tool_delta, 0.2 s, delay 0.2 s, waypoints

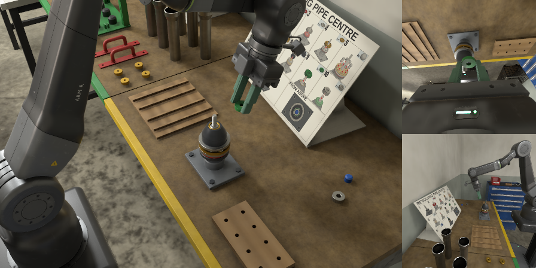R 78 616 738, -31 93 -17, 48 0 -88, 32. Base. Camera 809, -1 69 72, 100 2 0

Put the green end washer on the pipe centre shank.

R452485508500500500489 B500500500
